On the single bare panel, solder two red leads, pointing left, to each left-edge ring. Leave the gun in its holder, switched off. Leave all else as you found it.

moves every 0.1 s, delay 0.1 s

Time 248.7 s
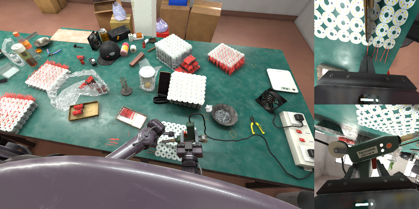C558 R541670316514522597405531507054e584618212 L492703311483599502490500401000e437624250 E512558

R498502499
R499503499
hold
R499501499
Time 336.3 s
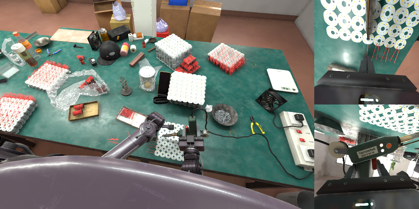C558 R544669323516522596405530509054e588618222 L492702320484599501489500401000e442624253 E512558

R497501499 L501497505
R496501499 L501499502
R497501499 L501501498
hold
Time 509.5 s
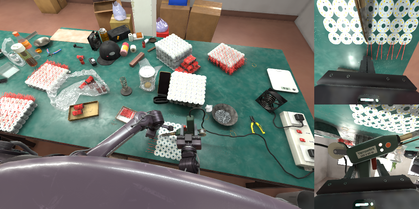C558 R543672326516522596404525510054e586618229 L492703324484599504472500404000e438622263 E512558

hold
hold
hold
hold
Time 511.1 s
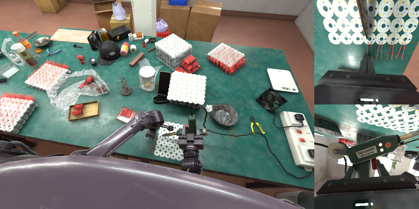C558 R545669325515522596404526509054e590617228 L492703324484599504472500404000e438622263 E512558

hold
hold
L500497499
L500495500
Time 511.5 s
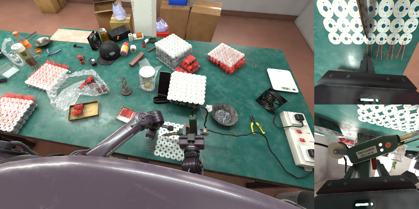C558 R545669325516522596404526510054e590617228 L492703324484599504472500404000e438622263 E512558

L498496500
L496498500
hold
hold
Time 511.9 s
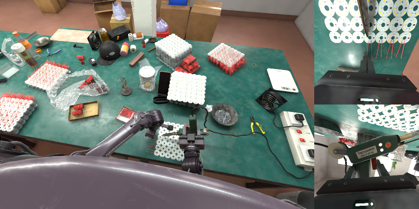C558 R545669325516522596404526510054e590617228 L491701324484599504472500404000e437623262 E512558

hold
R498499499 L500497503
R497498499 L500496506500501500500
R496498499 L500499503
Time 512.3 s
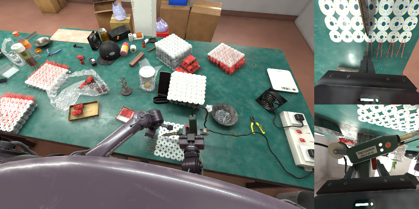C558 R545669325516522596404526510054e590617228 L491701324484599504472500404000e438622262 E512558

R496498500500500501500 L500502498
hold
L500500498
hold
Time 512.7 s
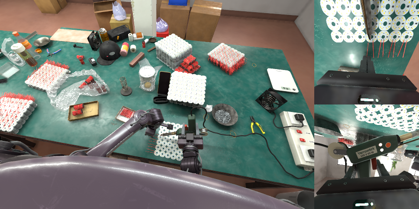C558 R543669325515522596404525510054e589617228 L491701325484599504471500404000e438622263 E512558

hold
hold
R499501499 L501501497
R498502500 L502503496
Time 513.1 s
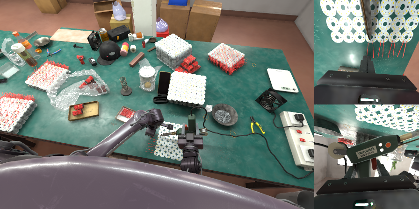C558 R544669325515522596404525510054e589617228 L491701325484599504471500404000e438622263 E512558

R497502500 L501503496
R498502499 L500502497
R499505499e496501504 L499502498
R499507499e495501505
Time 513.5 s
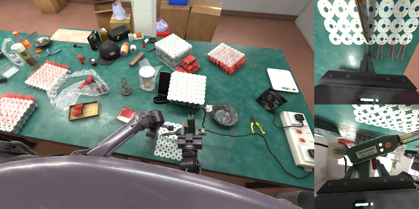C558 R543670325515522596404525510054e588618228 L492703324484599505471500404000e438622263 E512558

R499504499
R499501499500500499500 L499500499
hold
hold
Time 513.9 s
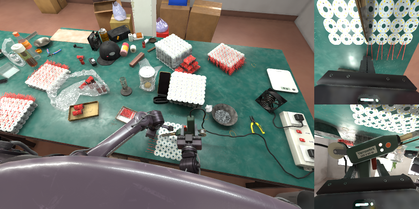C558 R543672326515522596403524510054e587618229 L492703324484599505472500404000e438622263 E512558

hold
hold
hold
hold
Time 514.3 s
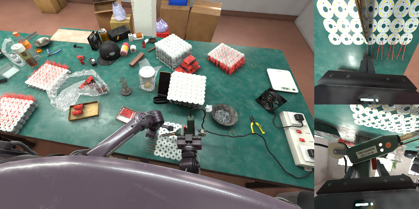C558 R543672326515522596403524510054e587618229 L492703324484599505472500404000e438622263 E512558

hold
hold
hold
hold
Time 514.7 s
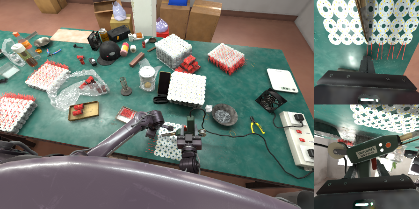C558 R543672326515522596403524510054e587618229 L492703324484599505472500404000e438622263 E512558

R500497499
R502494498
R505492498
R507492498
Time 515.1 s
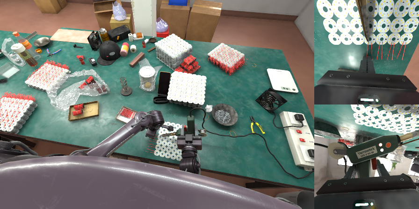C558 R543672325516522596404525510054e588618229 L492703324484599504471500404000e438622263 E512558

R505494498
hold
hold
hold
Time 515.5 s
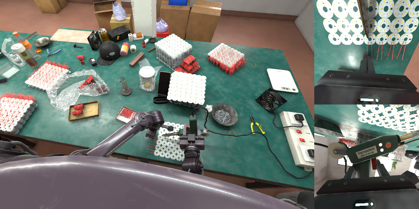C558 R545670325516522596404525510054e590617228 L492703324484599504472500404000e438622263 E512558

L499498499
L499496499
L497496500
L496497500
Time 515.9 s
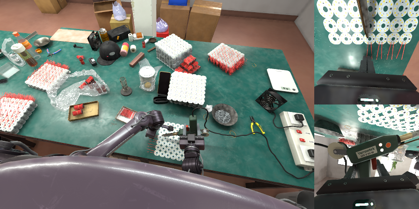C558 R545670325516522596404525510054e590617228 L492702324484599504472500404000e438622262 E512558

L497499500
hold
L499499500
hold
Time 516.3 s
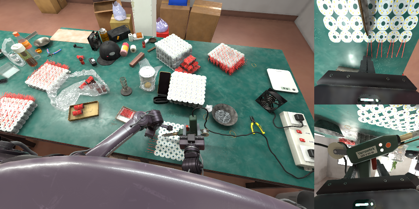C558 R545670325516522596404525510054e590617228 L491702324484599504471500404000e437622262 E512558

hold
hold
hold
hold
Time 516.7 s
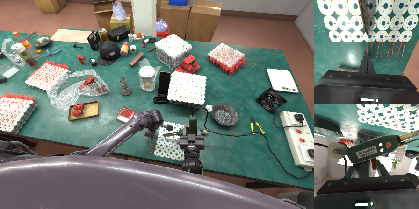C558 R545670325516522596404525510054e590617228 L491702324484599504471500404000e437622262 E512558

hold
hold
hold
hold
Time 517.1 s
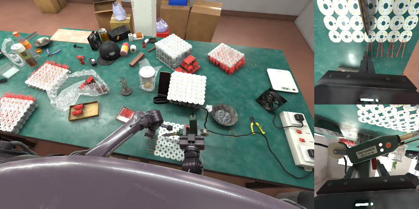C558 R545670325516522596404525510054e590617228 L491702324484599504471500404000e437622262 E512558

hold
hold
hold
hold
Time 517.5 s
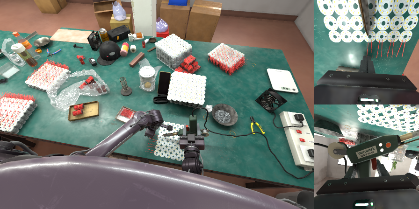C558 R545670325516522596404525510054e590617228 L491702324484599504471500404000e437622262 E512558

hold
hold
hold
hold
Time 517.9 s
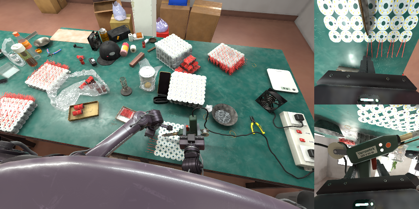C558 R545670325516522596404525510054e590617228 L491702324484599504471500404000e437622262 E512558

hold
hold
hold
hold
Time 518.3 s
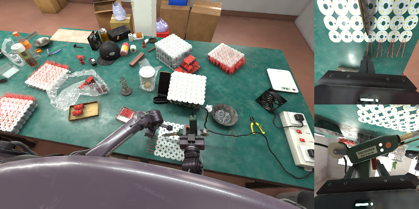C558 R545670325516522596404525510054e590617228 L491702324484599504471500404000e437622262 E512558

hold
hold
hold
hold
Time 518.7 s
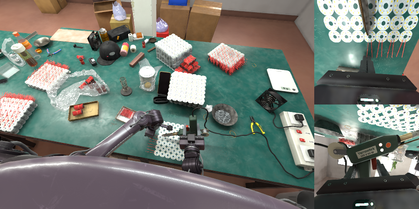C558 R545670325516522596404525510054e590617228 L491702324484599504471500404000e437622262 E512558

hold
hold
hold
hold
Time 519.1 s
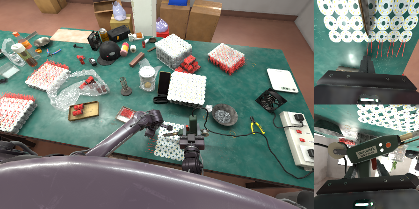C558 R545670325516522596404525510054e590617228 L491702324484599504471500404000e437622262 E512558

hold
hold
hold
R502499499500501500500
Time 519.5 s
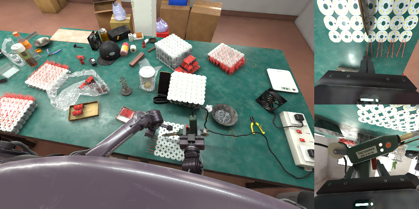C558 R545670325516522596404525510054e590617228 L491702324484599504471500404000e437622262 E512558

R511502498495504504500 L500497499
R520506498490507508500 L500495499
R524507497489508509500 L500496499
R524507495489509509500 L500498499
